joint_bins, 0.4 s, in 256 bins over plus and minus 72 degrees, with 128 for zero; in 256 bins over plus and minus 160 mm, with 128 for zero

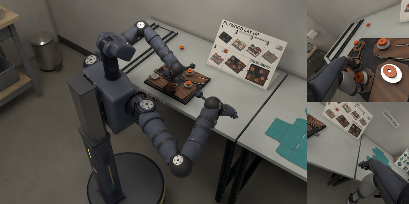R joints 82 107 -67 131 -94 66 -153, 382 -419 155, 0 0 -100, 100 0 0, 96, tips 15 -12 123, 21 106 124, 4 106 125, -13 107 122, -28 104 102. L joints 108 2 -110 101 94 -104 163, 444 20 64, 0 0 -100, -34 -94 0, 38, tips 15 -20 124, 24 -73 126, 6 -73 126, -10 -40 66, -22 -39 60. Torso joints 624. Base. Camera -476 -1035 1351, 41 56 -72, 78 -62 -4

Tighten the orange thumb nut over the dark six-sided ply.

128 128 128 128 128 128 128 255 128 128 128 128 128 128 128 128 128 128 128 128 128 128 128 128 129 128 129 127 129 126 61 128 122 128 128 135 128 128 135 128 128 128 128 128 128 128 128 128 128 128
